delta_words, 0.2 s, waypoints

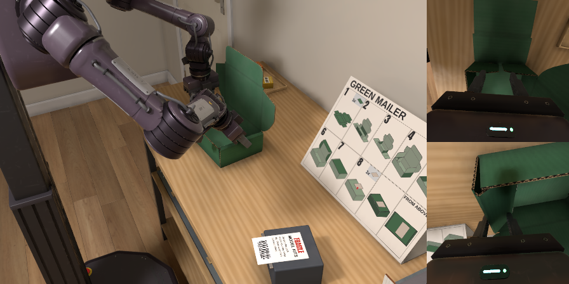R 43 794 1087, 47 81 35, -48 -10 87, 38. L -84 780 1267, -1 100 0, 88 0 48, 54. Base. Camera 860, -4 59 81, 100 6 0

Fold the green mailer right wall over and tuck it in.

R right 1 down 12 away 1 tipnear 4 tipright 2 close 6 L left 1 down 6 tipaway 0 open 1 B500500500
